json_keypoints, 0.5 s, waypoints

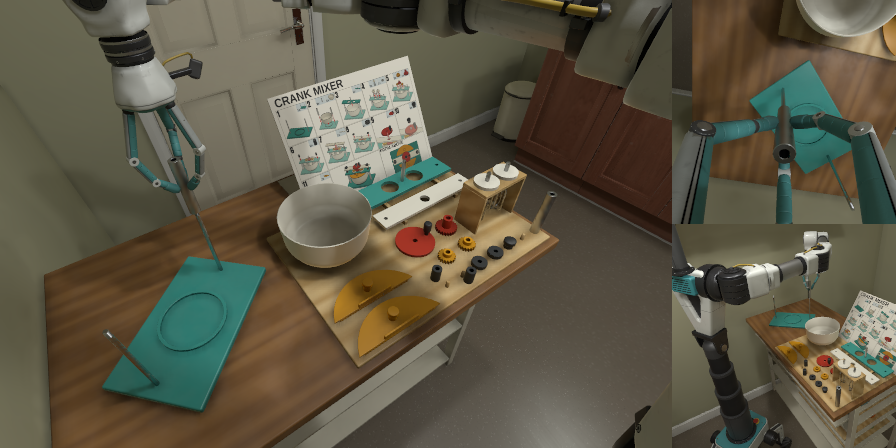R 687 -174 254, 0 3 -100, -66 75 2, 14, tips 0 -13 199, 12 7 199, -12 7 199. Base. Camera 216 132 616, 35 -62 -70, -89 -45 -5
{"arm": {"points": [687.4, -177.8, 374.4, 698.1, -187.1, 254.0, 675.6, -161.5, 254.9], "thumb": [0.0, -13.3, 199.1], "index": [11.7, 6.7, 198.6], "middle": [-11.6, 6.9, 198.9]}, "base": [0.0, 0.0, 0.000]}

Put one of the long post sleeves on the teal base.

{"arm": {"points": [687.1, -178.5, 335.9, 693.3, -182.4, 215.7, 680.1, -167.4, 216.2], "thumb": [1.0, -4.9, 196.0], "index": [-2.8, -1.5, 192.6], "middle": [1.9, 1.8, 194.0]}, "base": [0.1, -0.2, 0.000]}
